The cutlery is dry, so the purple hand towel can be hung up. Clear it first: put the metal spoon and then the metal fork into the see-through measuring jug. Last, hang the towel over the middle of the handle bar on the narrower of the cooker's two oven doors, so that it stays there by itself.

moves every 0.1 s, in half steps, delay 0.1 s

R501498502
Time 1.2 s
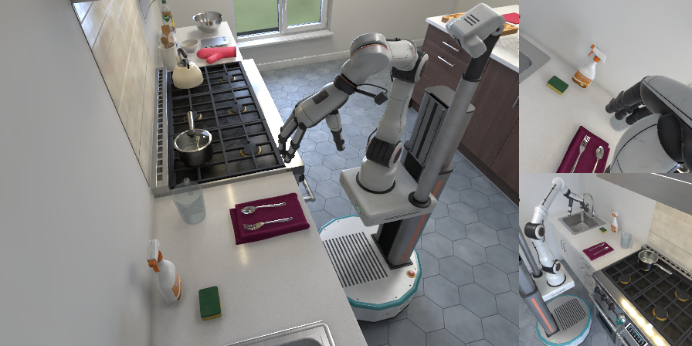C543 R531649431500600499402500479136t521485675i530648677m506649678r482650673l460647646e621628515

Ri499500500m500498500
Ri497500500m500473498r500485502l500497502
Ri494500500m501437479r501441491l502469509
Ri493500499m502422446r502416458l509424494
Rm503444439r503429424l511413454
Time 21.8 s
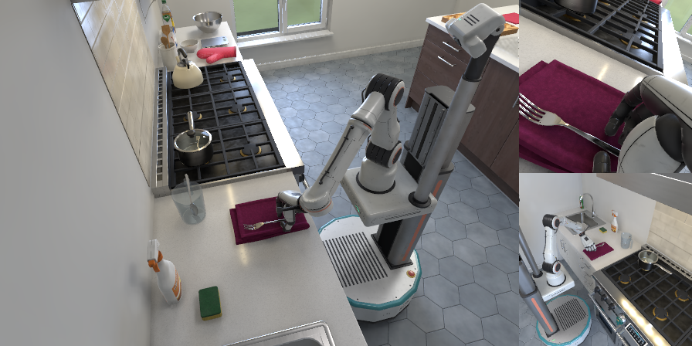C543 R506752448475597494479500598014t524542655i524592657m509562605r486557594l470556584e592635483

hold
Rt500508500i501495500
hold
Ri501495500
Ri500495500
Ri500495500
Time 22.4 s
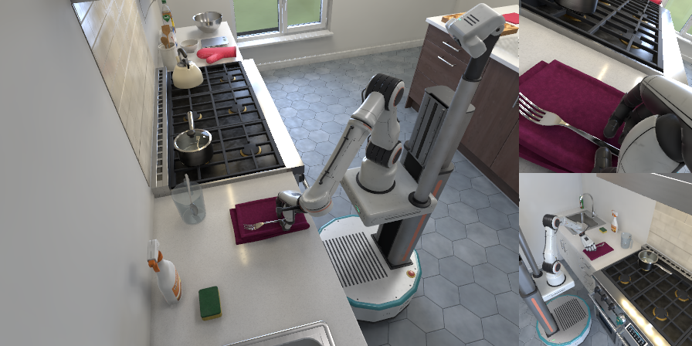C543 R506752448475597494479500598005t524549655i525587657m509562605r486557594l470556584e592635483

Ri500495500
Rt500502500i501494500
Rt500504500i501494500
Ri501494500
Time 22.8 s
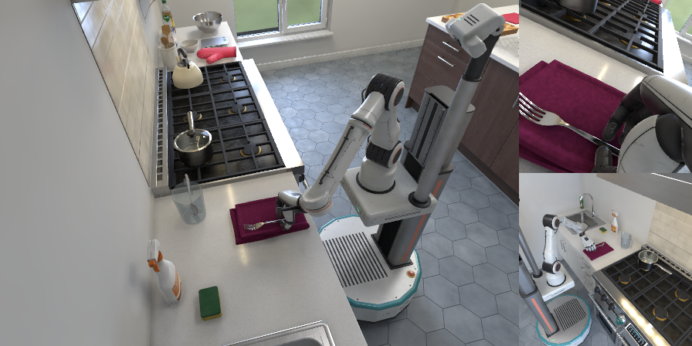C543 R506752448475597494479500598000t524550655i526582657m509562605r486557594l470556584e592635483

Rt500504499i501494499
Rt500500499i500499499
Rt500503498i500496498r500500499
Rt501505497i501495497m500500496r500500496l500500497
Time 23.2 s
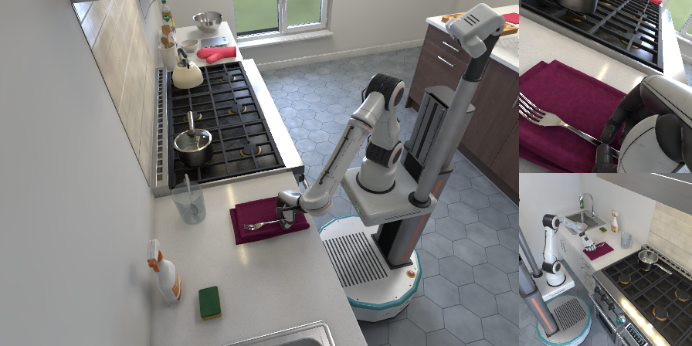C543 R506752448475597494479500598000t524553655i527577657m509562605r486557594l470556584e592635483

Rt501506497i501494497l501500496
Rm500500495r500500496
Rt501507497i501493496m500500495r500500496l501501496
Rt501508497r500500496
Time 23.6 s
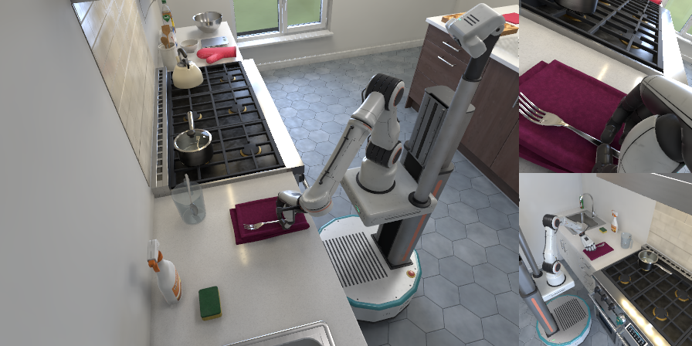C543 R506752448475597494479500598000t524553654i526576657m509562601r486557590l470556581e592635483

Ri502492496m500500496r500501496l500501497
Rt501507497i501493496m500500496r500501496l500501497
Rt500504498i500496498
Rt500505498i500495498r499502498
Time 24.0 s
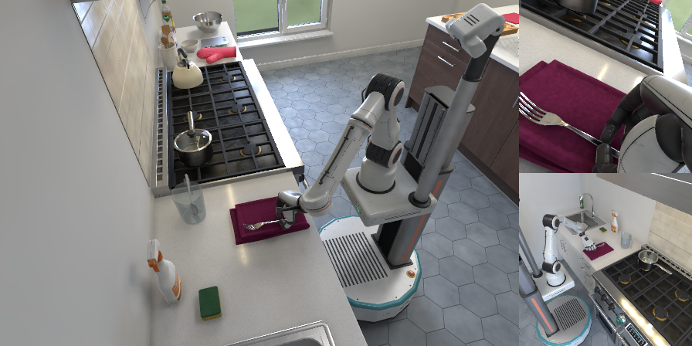C543 R506752448475597494479500598000t525553655i527576657m510562595r486557585l470557577e592635483

R501500502t501504498m499500501r499502501l500500501
hold
Rm500500503r500500502l500499502
hold
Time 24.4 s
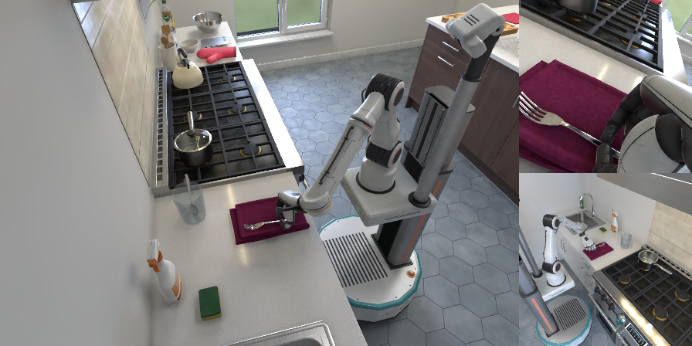C543 R506752448475597494479500598000t524553655i526576657m509562594r486559584l469558576e592635483

hold
R499486503
R499470503
R501456502
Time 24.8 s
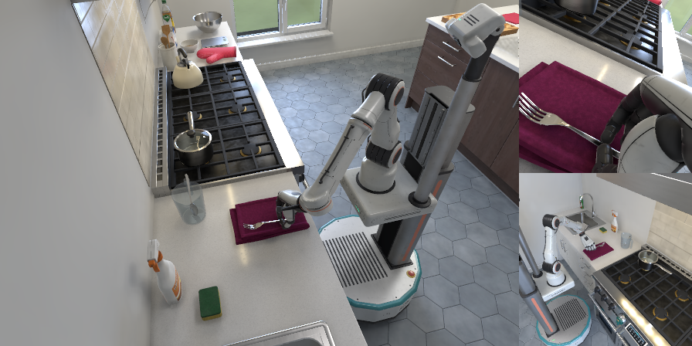C543 R506751448475597494479500598000t524553655i526576657m509562596r486559586l469557577e593634484

R502450504
R501454502t500506498i501494497m500500499r500500499l501501499
R501468502
R501484502t501507497i502493495m500501497r500501498l501501498
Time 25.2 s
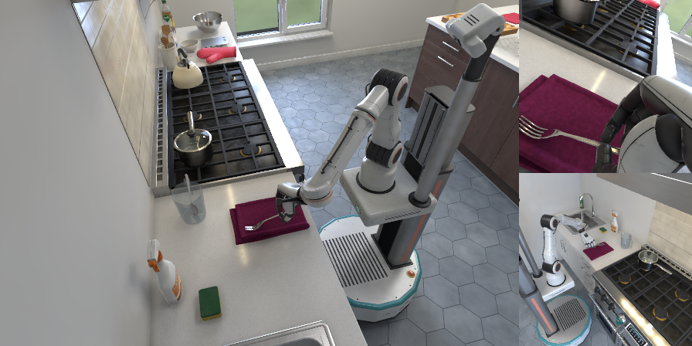C543 R506741448475597494479501598000t525553655i526577658m510562596r486559585l469557577e596633487

Ri502492495m500501497r500501497l500501498
hold
Rt500508496i501490494m500501497r499501497l500501498
R499496503500498500500
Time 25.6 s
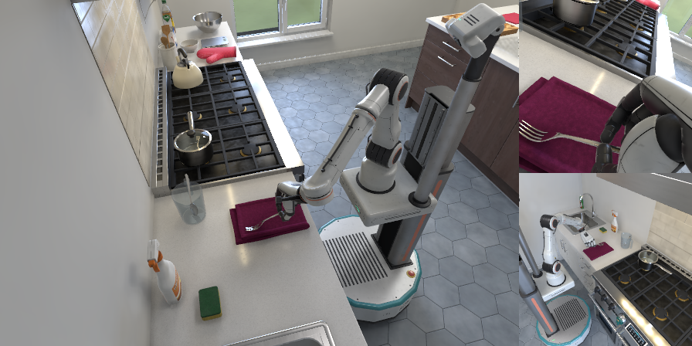C543 R506740448475597494479500598000t525554655i527577658m510563593r486560582l469558575e596632488

R486484508504494500500m500501497r499501497l500501498
R469468513510486498500
R451452519515478496500i502491495r500501498
R438440522517474495500i502490494
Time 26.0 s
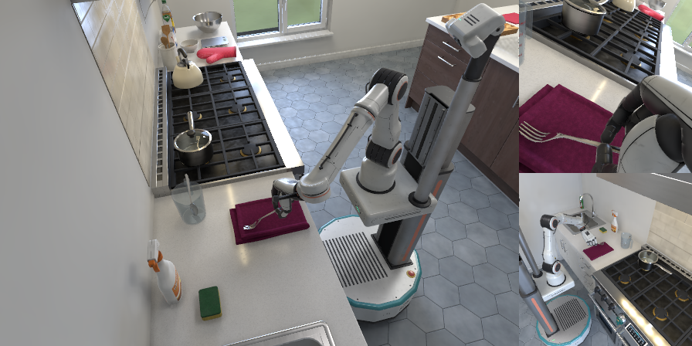C543 R502735450477597497471496596000t525554655i526577658m510564590r485560580l468560573e596632488

R432436525520472496500
R432436525522470495500
R432434525522470495500
R432432525521470498500
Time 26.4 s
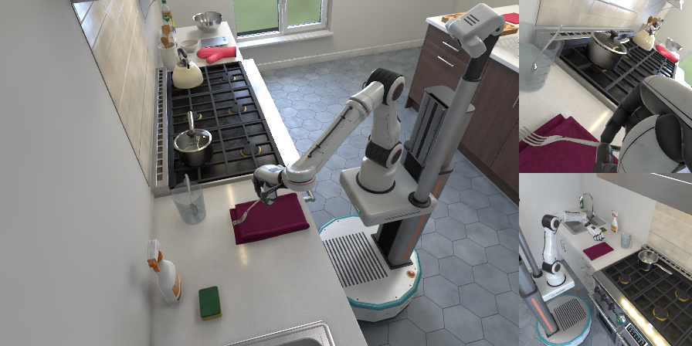C543 R487722455482598508451484586000t525554654i526577658m510564589r486561579l468560572e594633489

R432436525521470498500
R432438525521470498500
R432436525521470498500
R434436524521470498500
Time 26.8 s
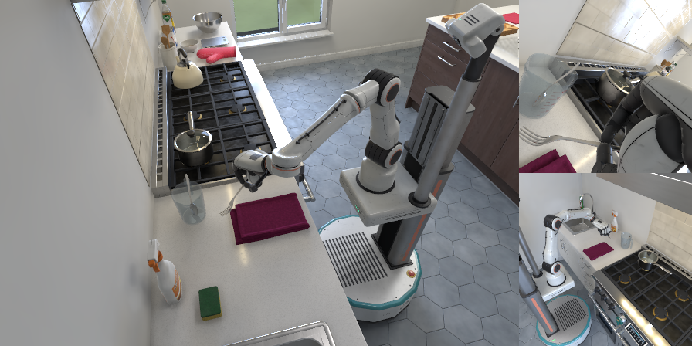C543 R472708461483597519432475569000t525554654i526577658m510564589r486561579l468560572e591633489

R435436526521470498500
R435438526520470496500
R436442523518470497500
R440446523517472499500
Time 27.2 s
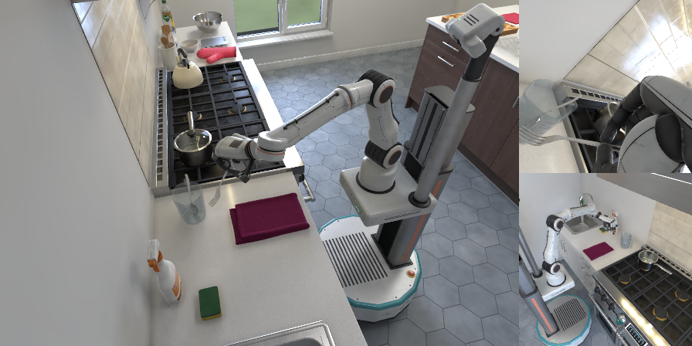C543 R457695467483594530418469548000t525554654i526577658m510564589r486561579l468560572e587635490

R455456517513478501500
R471468513509484501500
R487484506
R497494503
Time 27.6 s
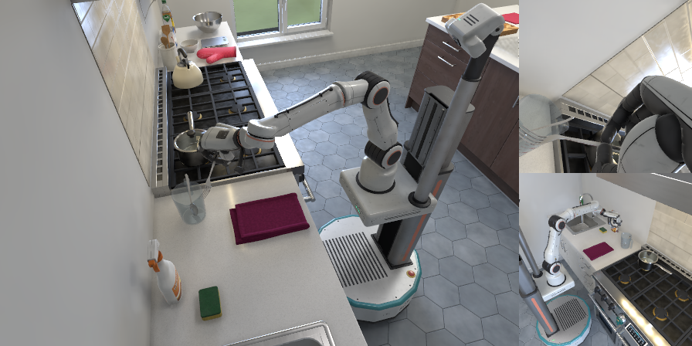C543 R448687470480591536411468532000t525554654i526577658m510564589r486561579l468560572e583636490

Rt500506497i502491494
Rt500504499i502493496m500500499
R501498502501498502500t500503499i501494496m499500500
R487498506504492500500m500499501r500500501l501499501
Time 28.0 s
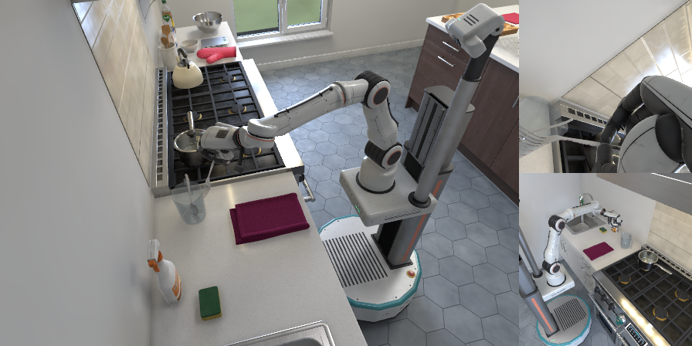C543 R448687470479591536411467532000t525554655i526577658m510564589r486561579l468560572e583636491

R472496510508486499500m500499502
R453496518511480495500
R442492523514474496500t500505498i501493496
R435492526515470496500t500506498m500501499
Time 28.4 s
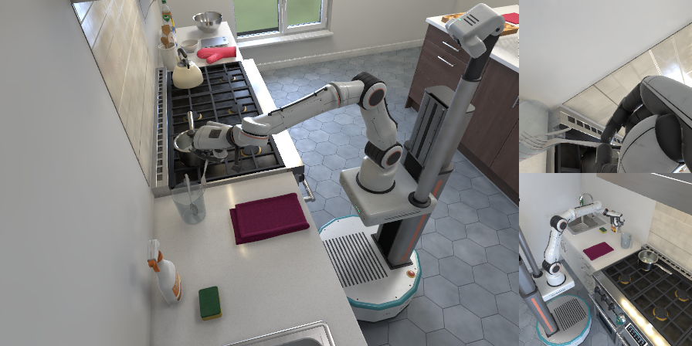C543 R440686473477589540407467519000t525553655i526577658m509563591r486561580l469559573e580637491

R433492527517470495500i502492495r500501499l500501499
R433492527516468497500t501507497i502491494
R434496524516468497500t501508497i502490494
R436506519517472495500
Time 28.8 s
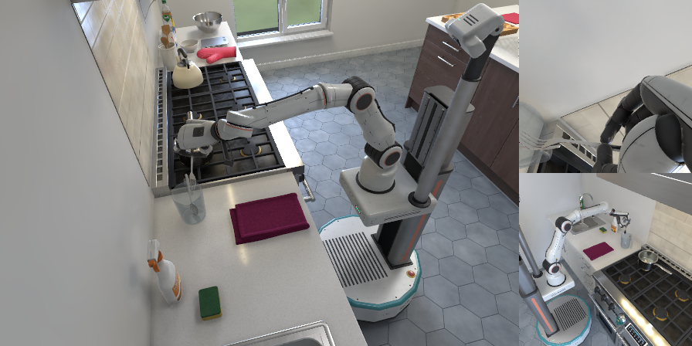C543 R425685478471584546405471493000t525554655i526577658m509564590r486561580l468560572e573641492

R440524508518478490500
R452548490519486488500
R466566477518494486500
R479572472513498486500
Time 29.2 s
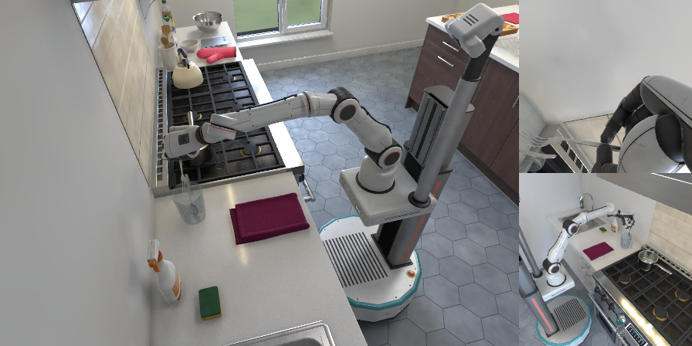C543 R413692478473580553404483477000t525554655i526577658m509564590r486561580l468560572e561649490

R485568476512500488500
R489564481509500492500t500505498i502492495m500500499
R492564482508500492500t500503499i502493496
R494560485507500495500t499500500i501494496m499500500
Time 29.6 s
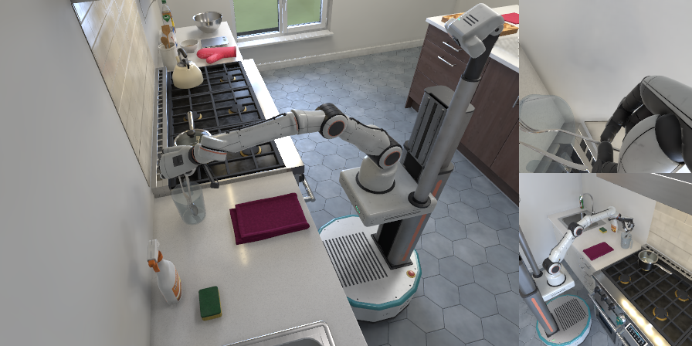C543 R410707473480577560403494476000t525556654i526577658m509564589r486561580l468560572e551660484

R494556487505500496500m500500501l501499501
R496546491505500496500m500499502r500499501
R497538493503500497500t500502500
R500522496501500497500
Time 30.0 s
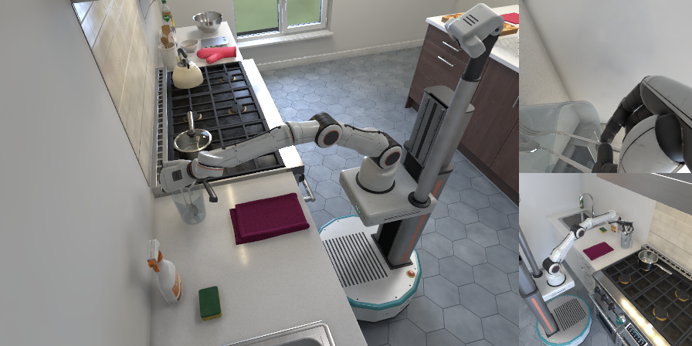C543 R408718470483576563403499476000t525554654i526576658m509563590r486561580l469559573e547667481

hold
hold
Rt500503499
Rt500502499i501495497
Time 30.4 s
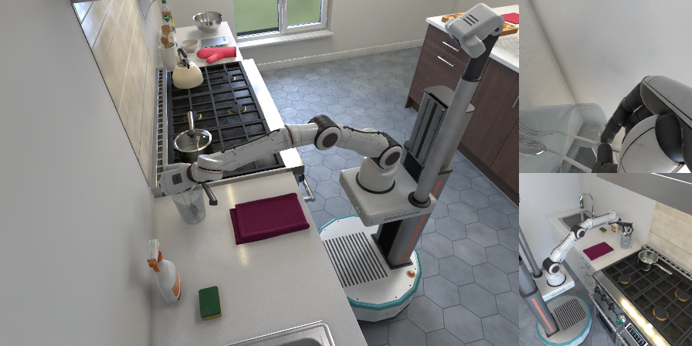C543 R408720470484576564403500476000t525554654i526576658m509563590r486560581l469559573e546669480

Rt500501500i500498499
Rt500499500i500501500
Rt500498500i500502500
Rt500497500i500502500
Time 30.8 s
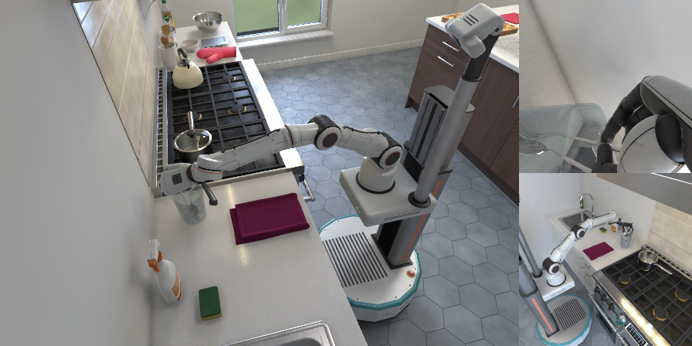C543 R408721470484576563403500476000t525554654i526577658m509563591r486560581l469559573e546669480

Rt500497500i500503500
Rt500494500i499507499m500499502r500499502l500499502
Rt500493500i499509499m500499508r500497504l501498505
Rt500495500m500498510r500498509l500499504
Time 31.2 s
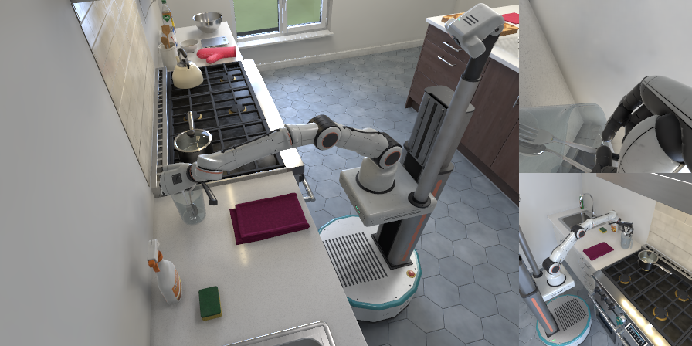C543 R408720470484576563403500476003t525549654i526583657m509562592r486560582l469558574e546669480

Rt500499500m500500509l502497505
Rm500500503r500500506l501497504
Rm500500503l501498504
Ri500500499m499500503r500500503
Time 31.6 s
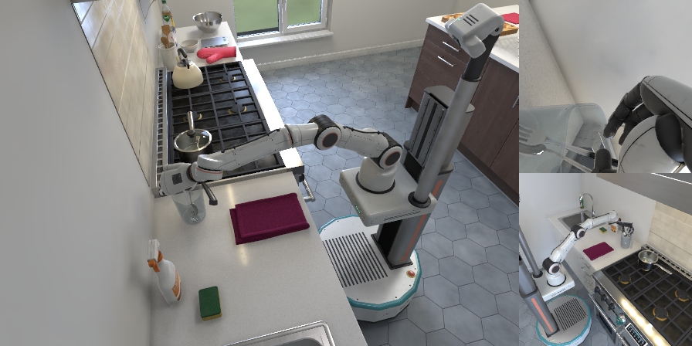C543 R408720470484576563403500476007t525546654i525588657m509561602r486557591l470554581e546669480

Rl501500502
Rm500501502r500500502l500501502
hold
Rl500501502
Rm500500501
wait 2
R503496501
hold
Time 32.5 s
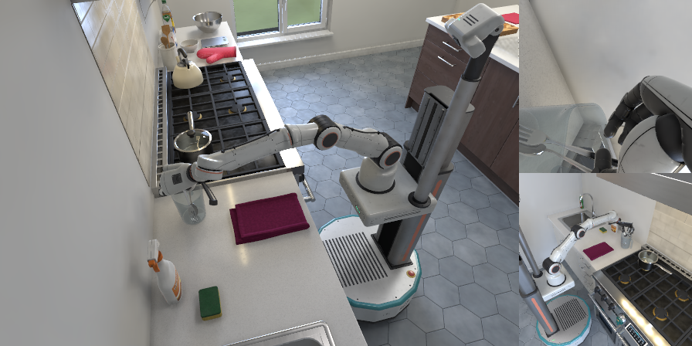C543 R408720470484576563403500476007t525546654i525588656m509562605r486558594l470555585e546669480

hold
hold
R505480496t500493500i499506500
R508460488t499487502i498511500
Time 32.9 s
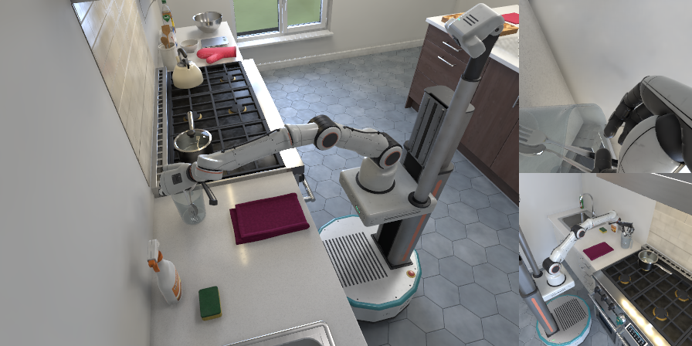C543 R408720470484576563403500476008t525546654i525588656m509562605r486558594l470555585e546669480

R513438479
R521428473497500499500t499493500i499506500
R539430470492500497500
R560438472487500495500t500500499
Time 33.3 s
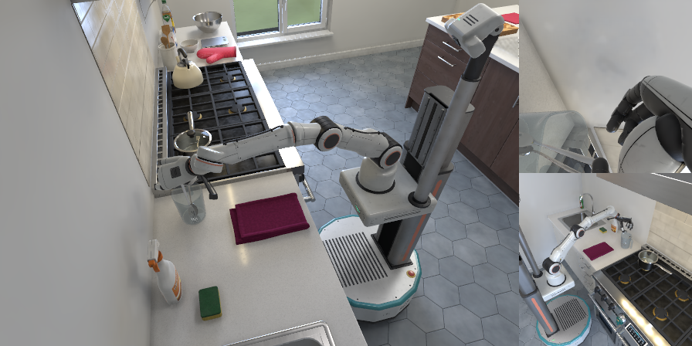C543 R412707464484577562403499476026t523534655i524599656m509562605r486558594l470555585e546669478

R573456482483502496500
R575472487481502495500
R560488492485500496500
R541492495489500496500
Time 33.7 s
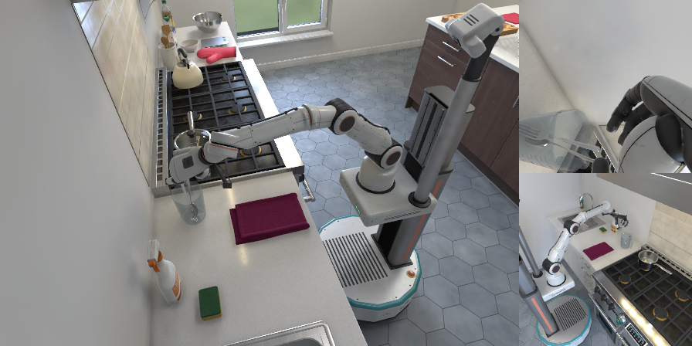C543 R426699459486584553403499476026t523534655i523599656m509562605r486558594l470555585e558654481

R522498499494502496500
hold
hold
hold
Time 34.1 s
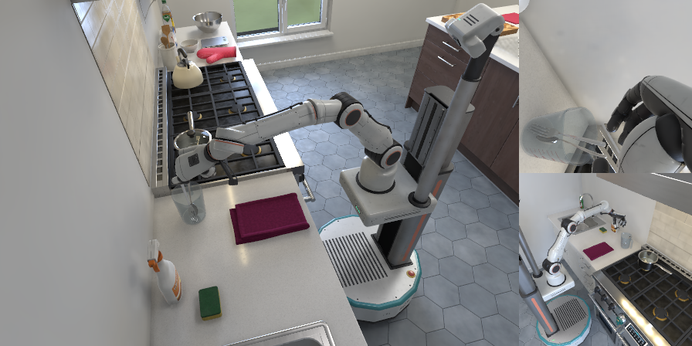C543 R430699458488586550403500476026t523534655i523599656m509562605r486558594l470555585e562650483

hold
Rt500497505i499505508m499500506r500499501
Rt500484517i500521519m498503528r500496516l501498505
Rt500469522i504538521m497533559r498510552l501500536
Rt502457514i504537512m498576563r495563576l496533565
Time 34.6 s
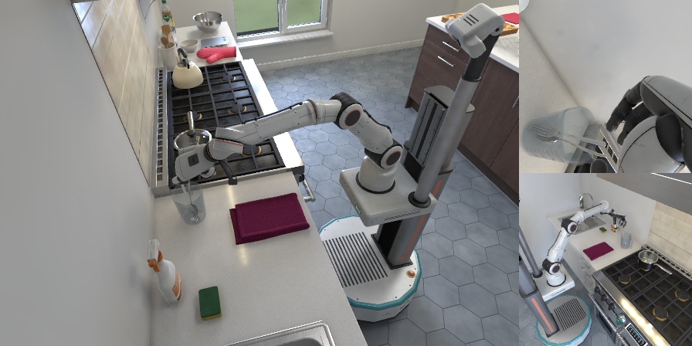C543 R430699459488586550403500476034t524529662i522607666m508561615r486555598l470555586e562650483

Rt499468504i505524501m499573541r496592558l488582557
Rt498484499i504511498m500548512r498580524l489588523
Rt497494498m500523500r501532501l494556495
Rr501511498l500520492
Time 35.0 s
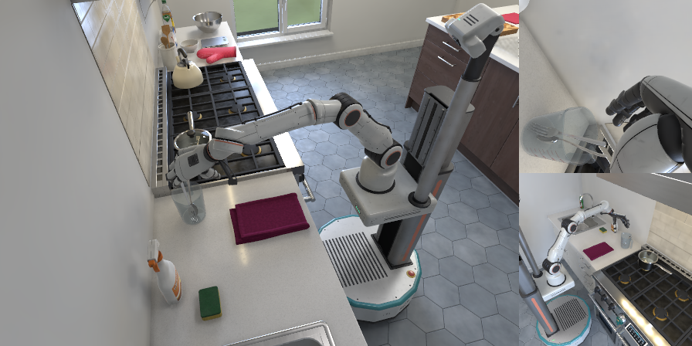C543 R430699459488586550403500476134t523487676i528647677m506637678r482638674l460626655e562650483

Rl500507496
R511500500496500500500t500508501i500495501m500491500r500498499l501500500
R528508499491500499500t500513501i500490501m500488500r500490500l500494503
R549514497486500497500t500517501i500488501m500488500r500488500l501493504
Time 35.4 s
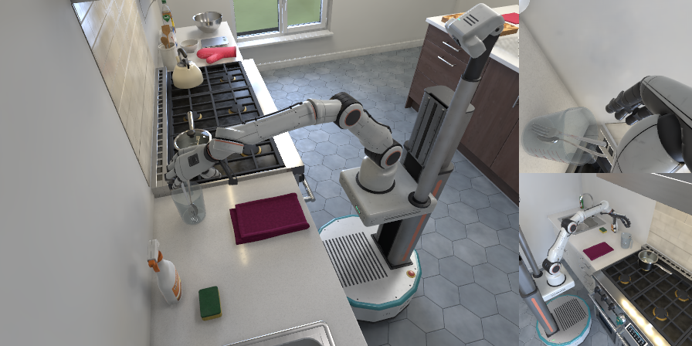C543 R431700458488586549403500476136t521487675i530647677m506647678r483648673l460646646e563649483

R570522491481500495500t500513500i500488500m500489500r500488500l500495503
R582528489475502493500t500513500i500488500m500488500r500488500l500496502
R588532488473502494500t500514500i500489500m500488500r500488500l500492503
R588534488473502492500t500516500i500489500m500488500r499488500l501492504
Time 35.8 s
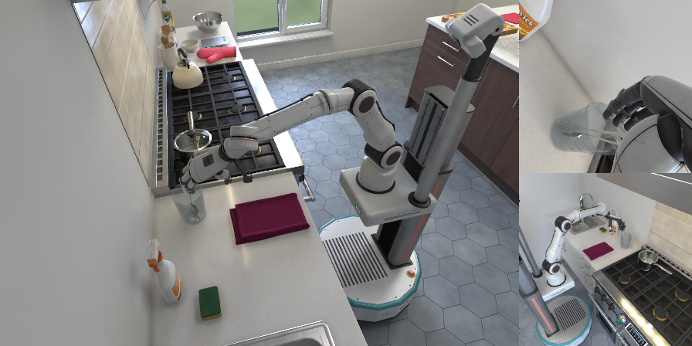C543 R445705456490592537403499477104t521506676i530631678m506630678r483631673l460639650e575640489

R591534489473500492500t500513500i500489500m500488500r499488500
R585538490473500492500t500510500i500489500m500488500r500488500l500492502
R579548492473502492500t500508500i500488500m500488500r500488500l500489502
R565560494477502492500t500507500i500488500m500488500r500488500l500489501
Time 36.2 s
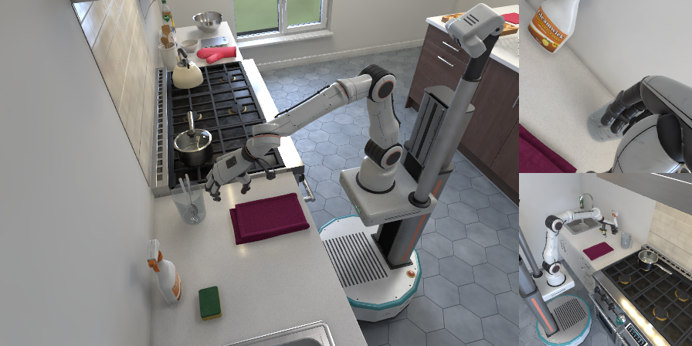C543 R464714452494598518403498477072t521523676i530617678m506615678r482616673l461628655e590632496

R550568496482502493500t500508500i500488500m500488500r500488500
R538576497484502494500t500507500i500495500m500495500r500495500
R522578499487500495500t500501500i500494500m500496500r500496500l499495498
R512570502492500497500t500502500l500491499
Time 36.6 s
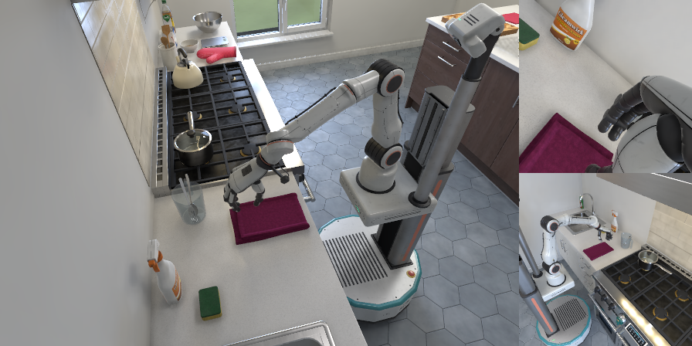C543 R475728449498600504402499478049t521532677i530603678m506601678r482602673l461617656e596631499

R503552503495500498500t500500499i500497500l500488500
R503532501t500499500l500499500
R501512502t500501500i500498500l500497500
Rt500506499i500496499m500498499l500497500
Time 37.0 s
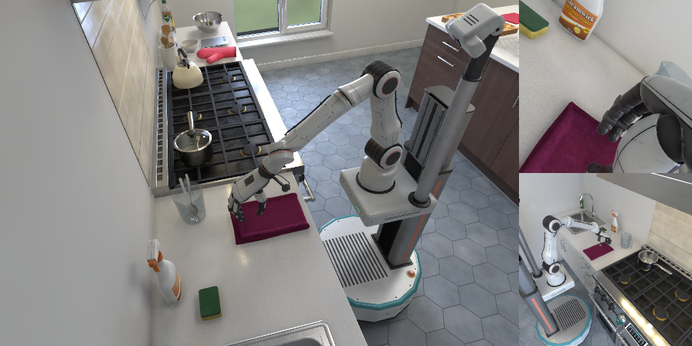C543 R477741449500600500403500478046t521533676i529599678m506599678r482600673l461606655e593631498

Rt500500501i501500500m499500500l500499500
Rt500500501i500501500l500497500
R499506503t500498501
R493524503i500501500l500498500
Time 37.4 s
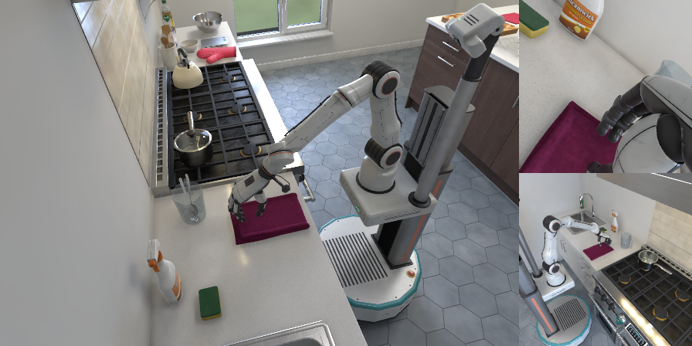C543 R477741449500600500403500478044t521533677i530598678m505599678r482600673l461605655e592631498

R489536505
R493532503
R499520503498498501500
R503508501
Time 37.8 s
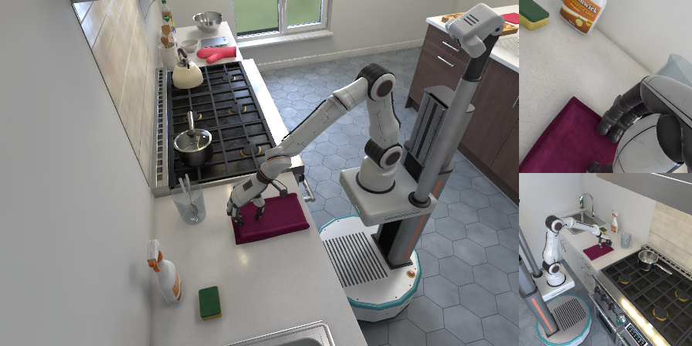C543 R475747449501600500403501478044t521534677i530599678m505599678r482600673l461603655e588633497

R503504501m501501500
hold
hold
Rt500506500i500496501m500496501r500495500l500495500
